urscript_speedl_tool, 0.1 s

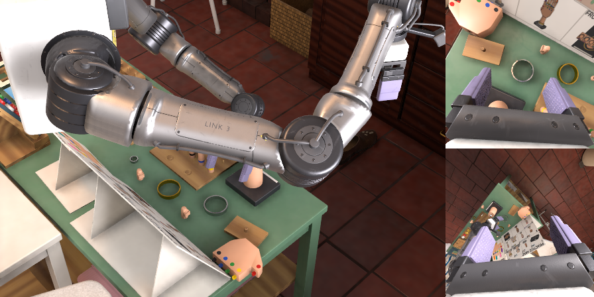R 290 790 1013, 0 100 0, 14 0 -99, 94. L -7 1231 1194, -32 78 -54, -87 0 50, 88. Camera 1350, -1 69 72, 100 2 0

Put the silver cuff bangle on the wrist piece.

speedl(in_tool([0.000, 0.000, 0.000, 0.00, 0.00, 0.00]), a=5) # right
rq_move(0) # right
speedl(in_tool([0.011, 0.029, 0.063, 0.81, 0.48, -0.92]), a=5) # left
rq_move(15) # left
